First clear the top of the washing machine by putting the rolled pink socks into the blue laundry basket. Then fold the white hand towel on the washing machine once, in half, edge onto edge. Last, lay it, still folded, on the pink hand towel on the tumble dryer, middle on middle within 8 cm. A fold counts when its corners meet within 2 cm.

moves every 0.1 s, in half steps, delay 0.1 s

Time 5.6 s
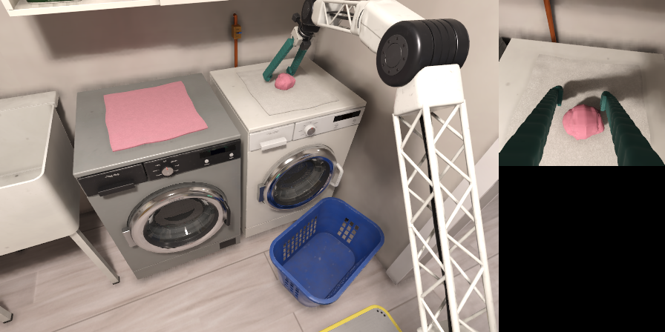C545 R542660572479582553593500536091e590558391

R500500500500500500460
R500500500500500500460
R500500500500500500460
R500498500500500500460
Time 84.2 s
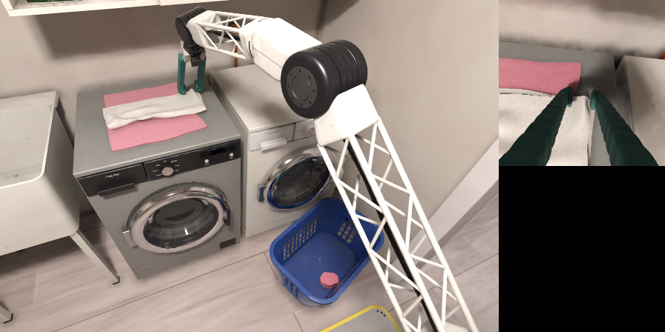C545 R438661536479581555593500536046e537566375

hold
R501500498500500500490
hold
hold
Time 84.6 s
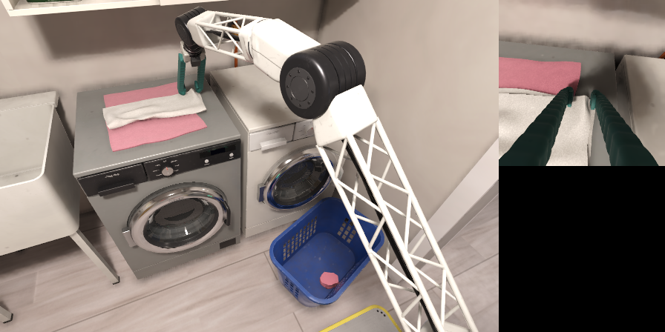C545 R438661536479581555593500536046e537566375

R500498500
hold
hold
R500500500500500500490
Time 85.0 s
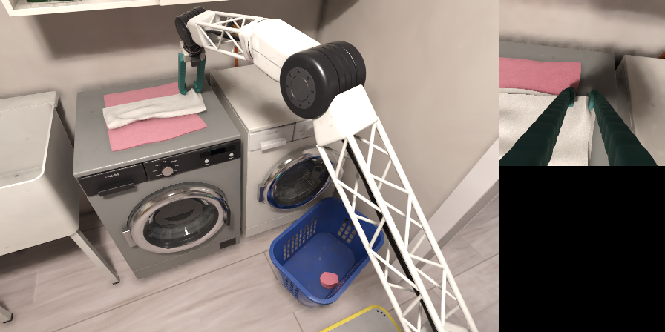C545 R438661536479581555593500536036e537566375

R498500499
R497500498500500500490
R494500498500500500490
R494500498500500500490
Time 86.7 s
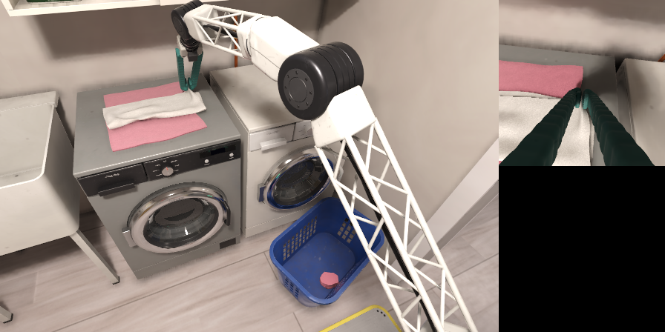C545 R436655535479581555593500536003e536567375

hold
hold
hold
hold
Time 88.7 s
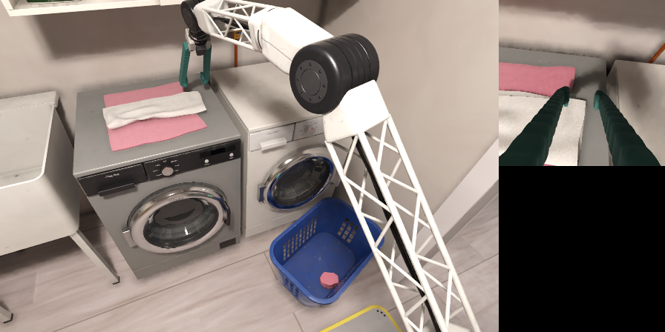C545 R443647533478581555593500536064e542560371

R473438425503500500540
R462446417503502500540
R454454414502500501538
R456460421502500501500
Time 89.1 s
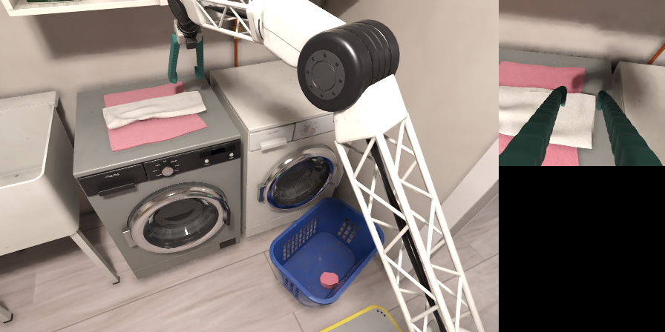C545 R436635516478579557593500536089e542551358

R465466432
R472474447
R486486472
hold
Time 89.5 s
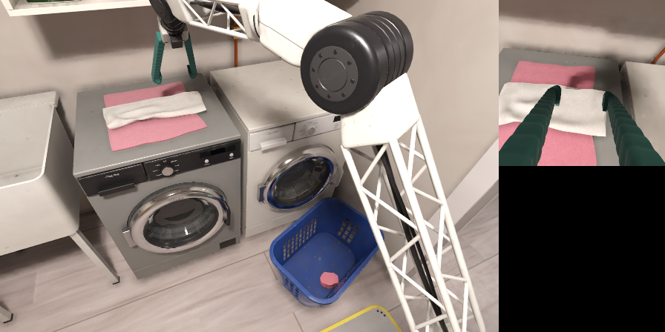C545 R430630505478578558593500535110e541547350

R500502500
hold
hold
hold
hold
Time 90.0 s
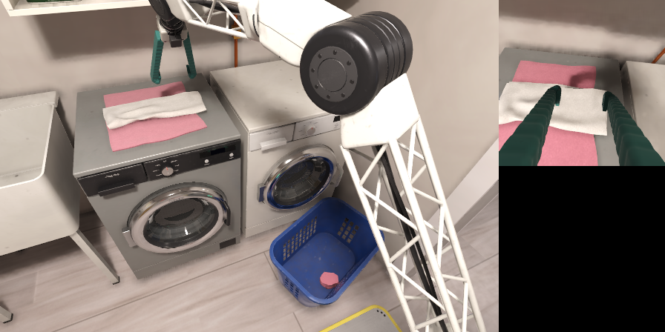C545 R430630505478579557593500536110e541547351

hold
hold
hold
hold
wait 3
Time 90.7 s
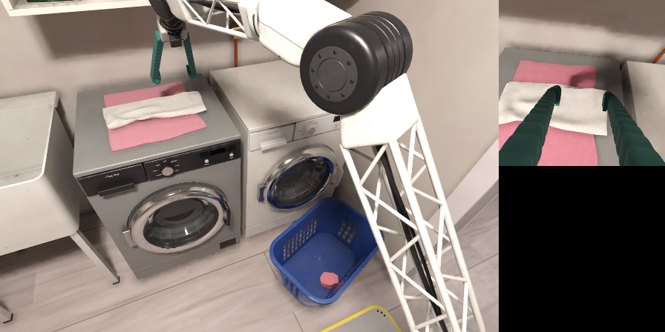C545 R430630505478579557593500536110e541547351

hold
hold
hold
hold
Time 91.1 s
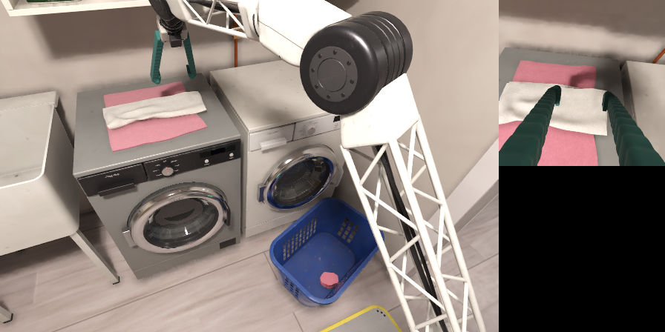C545 R430630505478579557593500536110e541547351

hold
hold
hold
hold
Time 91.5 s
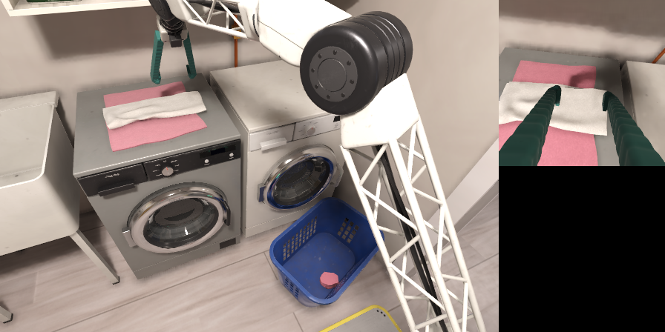C545 R430630505478579557593500536110e541547351

done
